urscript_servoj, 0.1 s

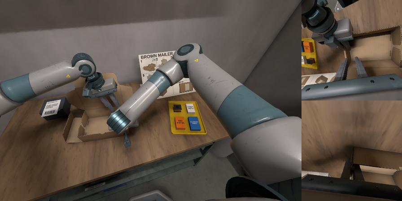R joints 91 6 -117 120 50 -84 128, 530 20 880, 52 -4 -86, 7 100 0, 9. L joints 80 31 -79 107 -92 86 -110, 571 62 988, -1 -23 -97, 8 97 -23, 28. Torso joints 740. Base. Head -14 46. Camera 134 -19 1466, 67 -17 -72, -24 -97 0
servoj([1.5866, 0.1093, -2.0482, 2.0929, 0.8658, -1.4658, 2.2277]) # right
rq_move(237) # right
servoj([1.4023, 0.5419, -1.3732, 1.8658, -1.6081, 1.4989, -1.9178]) # left
rq_move(199) # left
set_torso([0.740])
set_base([0.000, 0.000, 0.0000])
set_head([-0.2430, 0.8026])

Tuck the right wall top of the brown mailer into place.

servoj([1.5853, 0.1105, -2.0492, 2.0908, 0.8643, -1.4631, 2.2254]) # right
rq_move(255) # right
servoj([1.3745, 0.7182, -1.3063, 1.9161, -1.5246, 1.4666, -2.0471]) # left
rq_move(190) # left
set_head([-0.2444, 0.8007])
